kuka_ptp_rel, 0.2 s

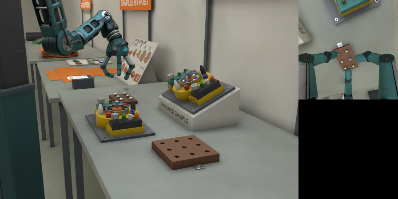R joints 1 7 106 -43 -108 -106, 406 -78 124, -1 -1 -100, 2 100 -1, 46, tips 0 -39 145, 24 14 137, -24 14 137. Torso joints 845. Base. Camera -704 -847 400, 84 47 -27, 49 -87 0

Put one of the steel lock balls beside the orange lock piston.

PTP_REL {A1 -5.03, A2 3.38, A3 -4.79, A4 0.68, A5 3.55, A6 -1.61}
GRIP(33.4)
SET_thumb({thumb_x 0.0, thumb_y 7.4, thumb_z -4.5})
SET_index({index_x -1.2, index_y -1.0, index_z 0.3})
SET_middle({middle_x 1.2, middle_y -1.0, middle_z 0.3})
